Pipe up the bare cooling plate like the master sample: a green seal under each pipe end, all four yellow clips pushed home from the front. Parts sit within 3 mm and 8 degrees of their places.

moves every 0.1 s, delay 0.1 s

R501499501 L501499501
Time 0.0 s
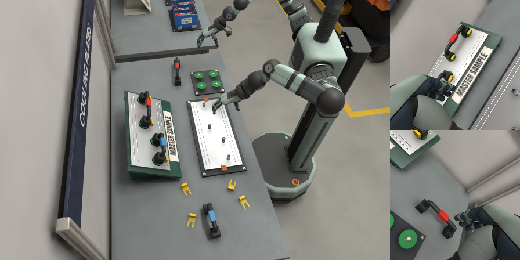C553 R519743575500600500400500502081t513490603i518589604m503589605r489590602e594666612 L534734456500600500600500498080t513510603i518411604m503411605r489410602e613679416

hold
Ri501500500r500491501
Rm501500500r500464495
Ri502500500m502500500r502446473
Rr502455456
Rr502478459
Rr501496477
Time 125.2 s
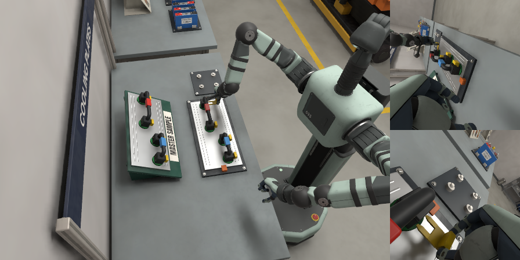C553 R530785515499600499485501599013t513521604i513556605m505537553r492536547e554678507 L565761371455589492518501402023t513486604i513436605m506463562r491466555e645676339

R497500499
R499499499
R500499500
hold
hold
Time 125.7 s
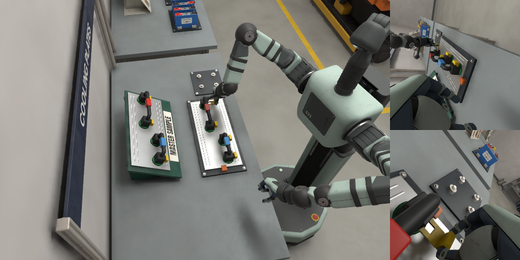C553 R528785514499600499485501599013t513522604i513556605m505537553r492536547e554678506 L565761371455589492518501402023t513486604i513436605m506463562r491466555e645676339

R497500500
R493500499500500499500
R488500498
R486500498500500499500
R488500498
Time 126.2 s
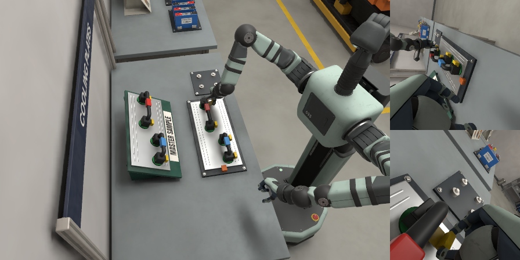C553 R524785514501600499485501599013t513522604i513556605m505537553r492536547e553679505 L565761371455589492518501402023t513486604i513436605m506463562r491466555e645676339

R491499499
R495499499
R499499500
hold
hold
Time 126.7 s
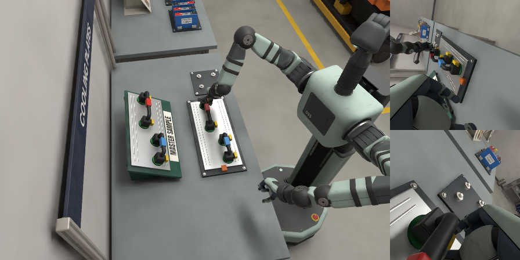C553 R521785513501600499485501599013t513522604i513556605m505537553r492536547e552680504 L565761371455589492518500402023t513486604i513436605m506463562r491466555e645676339

Rt501509498i501492498
Rt500503500i500497500
Rt500499500i500501500
hold
Rt500499500i500501500
Rt500499500
Rt500497500i500503500
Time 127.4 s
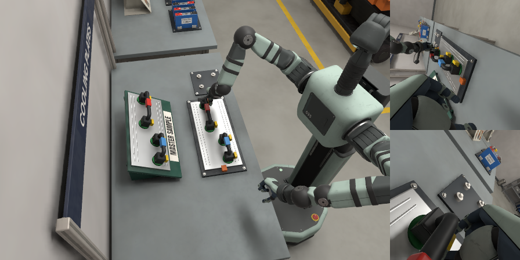C553 R521785513501600499485501599016t512520605i512559605m505537553r492536547e552680504 L565761371455589492518501402023t513486604i513436605m506463562r491466555e645676339

Rt500494500i500505500m500499503r500499503
Ri500505500m500500505r500498505
Rm500500505r500498507
Rm500500505
Rm500500504r500500504
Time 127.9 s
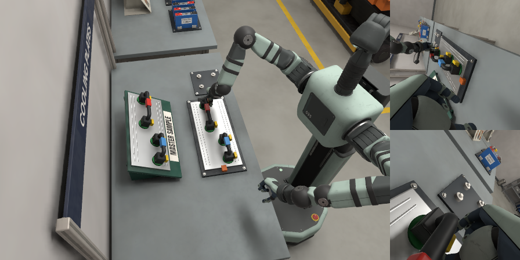C553 R521785513501600499485501599024t512514605i512564605m505537558r492534552e552680504 L565761371455589492518501402023t513486604i513436605m506463562r491466555e645676339

Rm500500504
R502494501
R503487502r500500501
R504482505
R505480510
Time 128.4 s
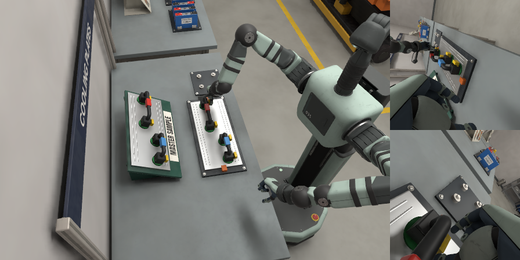C553 R521781514501600499485501599024t512514605i512564605m505537562r492534555e553678504 L565761371455589492518501402023t513486604i513436605m506463562r491466555e645676339

R507473516
R509466521
R511461525
R512461525e530479525
R511464522
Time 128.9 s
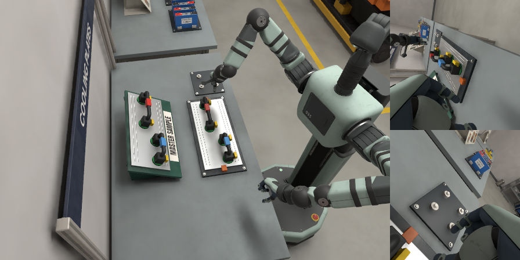C553 R526765524501600499485501599024t512514605i512564605m505537562r492534555e564667514 L565761371455589492517501402023t513486604i513436605m506463562r491466555e645676339

R509469518
R507478513
R505486508e511491499
R503493504
hold
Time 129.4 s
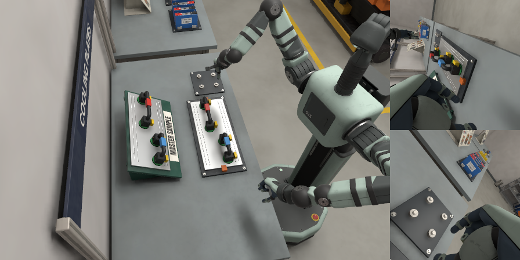C553 R529753531501600499485501599024t512514605i512564605m505537562r492534555e577659521 L565761371455589492518501402023t513486604i513436605m506463562r491466555e645677339

hold
hold
hold
hold
hold
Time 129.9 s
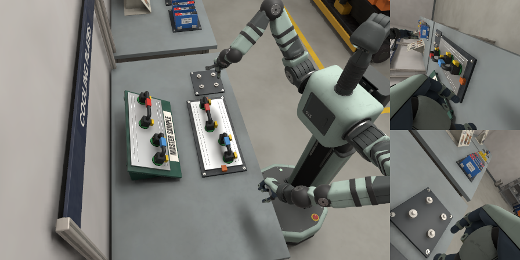C553 R529753531501600499485501599024t512514605i512564605m505537562r492534555e577659520 L565761371455589492518500402023t513486604i513436605m506463562r491466555e645676339

hold
hold
hold
hold
hold
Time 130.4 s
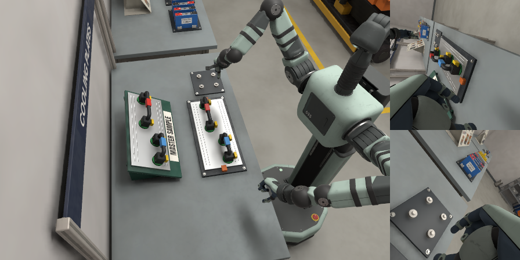C553 R529753531501600499485501599024t512514605i512564605m505537562r492534555e577659520 L565761371455589492518501402023t513486604i513436605m506463562r491466555e645676339

done
